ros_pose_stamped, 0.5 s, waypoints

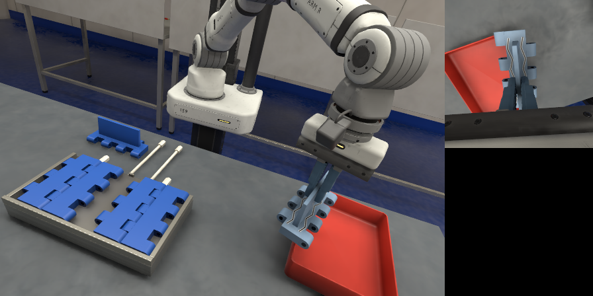R 642 360 139, 0 -1 -100, -41 -91 1, 7. Camera 1004 236 414, -83 -11 -55, -23 96 16
pose: {position: {x: 0.6425, y: 0.3595, z: 0.1387}, orientation: {x: 0.978, y: -0.210, z: -0.001, w: 0.005}}
gripper: {position: 0.0070}

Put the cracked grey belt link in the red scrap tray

pose: {position: {x: 0.6291, y: 0.4443, z: 0.1142}, orientation: {x: 0.974, y: -0.227, z: 0.001, w: 0.003}}
gripper: {position: 0.0001}
